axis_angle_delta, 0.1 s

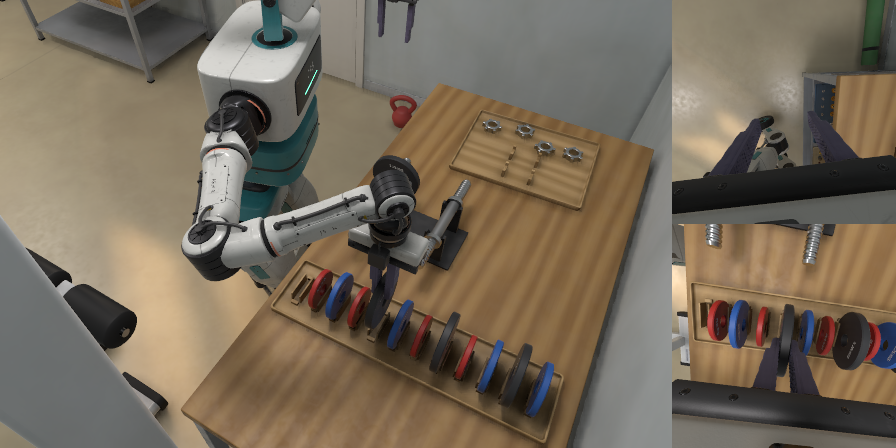R 410 -438 157, 0 0 -100, 97 -26 0, 15. L 270 480 158, 0 0 -100, 98 -17 0, 75. Base. Camera 470 -989 988, -17 63 -76, 97 25 -1

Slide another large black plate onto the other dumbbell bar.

right position: 0.1 0.1 3.8; rotation: 0.01 -1.00 0.04 0.3; gripper: 0.0
left position: 0.0 0.1 -0.1; rotation: -0.88 -0.48 -0.03 0.1
base: 0.0 0.0 0.0
